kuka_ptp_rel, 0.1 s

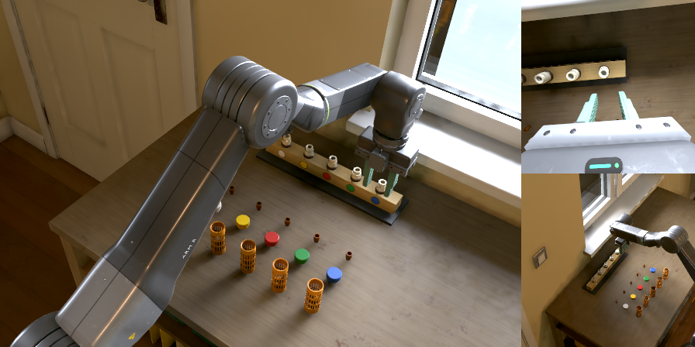R joints 5 62 43 0 75 -6, 742 -127 95, -1 0 -100, 1 -100 0, 38. Torso joints 455. Base. Camera -86 -402 940, 59 40 -70, 59 -81 3

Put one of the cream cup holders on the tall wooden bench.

PTP_REL {A1 -0.20, A2 1.56, A3 -3.00, A4 0.00, A5 1.43, A6 0.20}
